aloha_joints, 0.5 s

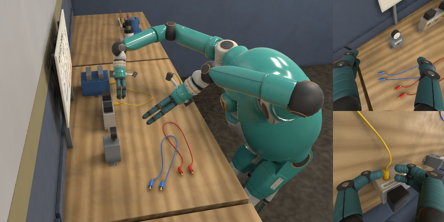R joints 108 79 -81 84 127 -65 -72, 596 -234 65, 9 53 -84, -7 85 53, 24, tips 0 -21 129, 12 20 131, -12 20 130. L joints 14 125 39 131 -92 51 -54, 500 204 239, 71 -22 -67, -51 -82 -26, 126, tips 0 75 145, 12 -74 147, -12 -74 147. Torso joints 369. Base. Camera 672 1213 859, -17 -84 -51, -98 20 0
[0.240, 2.178, 0.673, 2.278, -1.598, 0.882, -0.937, 1.00, 0.000, 0.075, 0.145, 0.012, -0.074, 0.147, -0.012, -0.074, 0.147, 1.892, 1.386, -1.415, 1.470, 2.221, -1.129, -1.251, 0.19, 0.000, -0.021, 0.129, 0.012, 0.020, 0.131, -0.012, 0.020, 0.130, 0.369, 0.000, 0.000, 0.000]

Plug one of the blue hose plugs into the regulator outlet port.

[0.240, 2.178, 0.673, 2.280, -1.599, 0.883, -0.935, 1.00, 0.000, 0.075, 0.145, 0.012, -0.074, 0.147, -0.012, -0.074, 0.147, 2.034, 1.761, -1.469, 2.217, 1.639, -0.806, -0.654, 0.19, 0.000, -0.021, 0.129, 0.012, 0.020, 0.130, -0.012, 0.020, 0.131, 0.369, 0.000, 0.000, 0.000]
